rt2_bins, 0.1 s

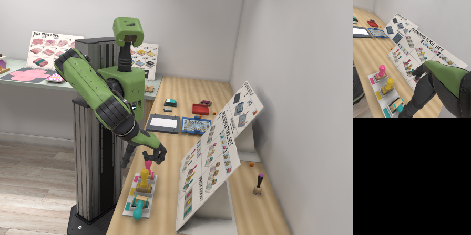R 496 -390 186, -11 8 -99, 49 87 2, 96, tips 15 -12 123, 22 104 125, 6 96 125, -10 40 66. Base. Camera 990 -1017 675, -49 78 -39, 82 56 10

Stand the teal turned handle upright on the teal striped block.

0 128 128 128 128 128 128 61 128 128 128 127 128 128 129 122 115 128 128 128 128 128 128
